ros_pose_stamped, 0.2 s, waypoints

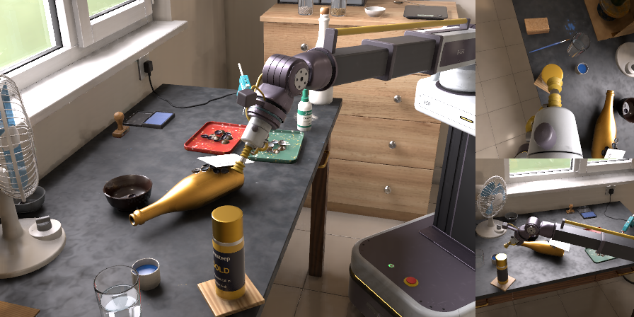R 988 331 262, 65 23 -72, 60 -74 30, 40. Camera 1363 1081 716, -40 -80 -46, -89 46 -3
pose: {position: {x: 0.9882, y: 0.3307, z: 0.2623}, orientation: {x: 0.857, y: 0.357, z: 0.372, w: 0.020}}
gripper: {position: 0.0400}

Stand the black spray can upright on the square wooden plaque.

pose: {position: {x: 0.9780, y: 0.3272, z: 0.2683}, orientation: {x: 0.836, y: 0.347, z: 0.424, w: 0.021}}
